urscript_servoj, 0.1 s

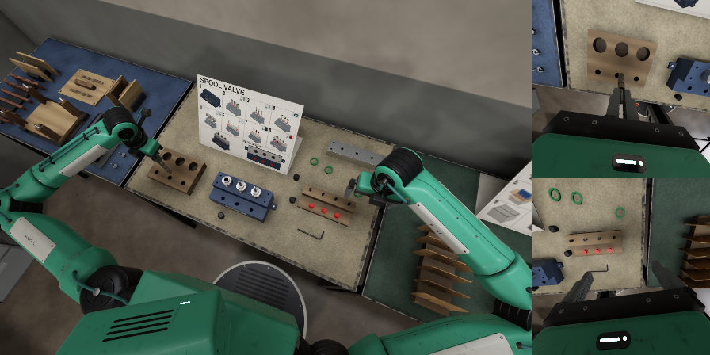R joints 101 59 -86 116 -79 99 -122, 504 -281 233, 0 0 -100, 0 -100 0, 110. L joints 90 80 -79 118 94 -100 33, 459 433 193, 0 1 -100, -10 -100 -1, 7. Torso joints 596. Base. Camera 209 -113 942, 36 18 -92, 31 -95 -7
servoj([1.7583, 1.0230, -1.5033, 2.0215, -1.3872, 1.7272, -2.1254]) # right
rq_move(0) # right
servoj([1.5654, 1.4020, -1.3759, 2.0650, 1.6492, -1.7395, 0.5723]) # left
rq_move(238) # left
set_torso([0.596])
set_base([0.000, 0.000, 0.0000])

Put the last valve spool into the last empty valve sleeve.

servoj([1.5803, 1.3027, -1.3427, 2.0982, 1.6928, -1.7679, 0.7116]) # left
rq_move(254) # left
